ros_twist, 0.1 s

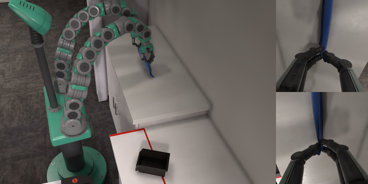R 635 -43 236, 21 0 -98, 98 -1 21, 0, tips 0 -10 146, 12 3 147, -12 4 147. L 639 167 235, 21 0 -98, -98 2 -21, 0, tips 0 9 146, 12 -4 146, -12 -5 147. Camera 32 -1449 1298, 26 70 -66, 94 -33 2

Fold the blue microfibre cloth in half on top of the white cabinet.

right_twist: {linear: {x: -0.148, y: 0.002, z: -0.104}, angular: {x: 0.04, y: -0.18, z: -0.05}}
right_gripper: {position: 0.000}
right_thumb: {thumb_x: 0.000, thumb_y: 0.000, thumb_z: 0.000}
right_index: {index_x: 0.000, index_y: 0.000, index_z: 0.000}
right_middle: {middle_x: 0.000, middle_y: 0.000, middle_z: 0.000}
left_twist: {linear: {x: -0.141, y: 0.004, z: -0.105}, angular: {x: -0.03, y: -0.26, z: -0.03}}
left_gripper: {position: 0.000}
left_thumb: {thumb_x: 0.000, thumb_y: 0.000, thumb_z: 0.000}
left_index: {index_x: 0.000, index_y: 0.000, index_z: 0.000}
left_middle: {middle_x: 0.000, middle_y: 0.000, middle_z: 0.000}
